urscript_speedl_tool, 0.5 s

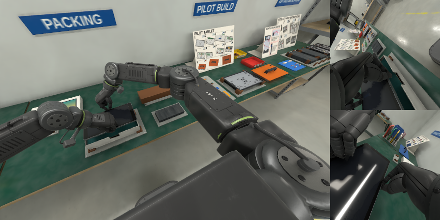R -285 429 358, 2 99 -10, -92 -2 -40, 0, tips 11 35 104, 14 44 106, 5 37 57, -8 34 51, -18 34 46. L -232 431 240, -7 99 13, -91 -1 -41, 0, tips 17 -36 105, 15 -44 106, 6 -37 59, -8 -35 51, -18 -33 46. Base. Camera 524, 0 77 64, 100 0 0

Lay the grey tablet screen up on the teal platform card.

speedl(in_tool([-0.002, 0.005, 0.015, 0.00, 0.00, 0.00]), a=5) # right
rq_move(255) # right
set_thumb([0.000, 0.000, 0.000]) # right
set_index([0.000, 0.000, 0.000]) # right
set_middle([0.000, 0.000, 0.000]) # right
set_ring([0.000, 0.000, 0.000]) # right
set_little([0.000, 0.000, 0.000]) # right
speedl(in_tool([0.004, 0.004, 0.015, 0.00, 0.00, 0.00]), a=5) # left
rq_move(255) # left
set_thumb([0.000, 0.000, 0.000]) # left
set_index([0.000, 0.000, 0.000]) # left
set_middle([0.000, 0.000, 0.000]) # left
set_ring([0.000, 0.000, 0.000]) # left
set_little([0.000, 0.000, 0.000]) # left
set_base([0.000, 0.000, 0.000])
